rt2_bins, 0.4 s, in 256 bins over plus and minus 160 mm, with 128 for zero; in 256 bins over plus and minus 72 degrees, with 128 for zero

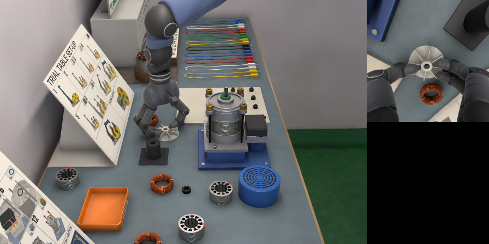R 867 -213 5, 0 0 -100, 64 77 0, 37, tips 0 -32 158, 15 24 159, -15 31 159. Base. Camera 383 782 727, 33 -78 -53, -93 -37 -3

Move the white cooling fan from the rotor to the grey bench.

0 128 128 128 128 128 128 157 128 125 128 128 131 128 128 134 132 128 128 128
